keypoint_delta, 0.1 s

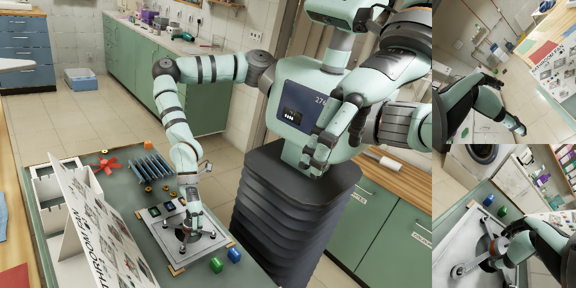R 15 605 571, -4 100 -1, 35 0 -94, 51, tips 13 7 104, 18 70 105, 3 70 105. L 152 144 262, 0 100 0, 76 0 65, 81, tips 13 10 103, 18 -89 104, 3 -90 105. Base. Camera 1512, 7 51 86, 99 -14 0

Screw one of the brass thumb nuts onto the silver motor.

R500497500498500503502500495t500500500i500500500m500500500 L500500500500500500500500500
